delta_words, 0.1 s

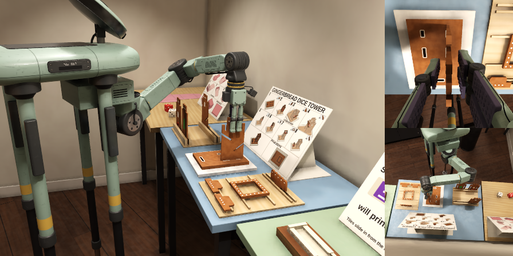R 163 387 1158, 0 100 -1, 26 -1 -96, 26. Base. Camera 1418, 0 32 95, 100 -1 0

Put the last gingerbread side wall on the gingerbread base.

R right 1 up 12 tipaway 0 B500500500
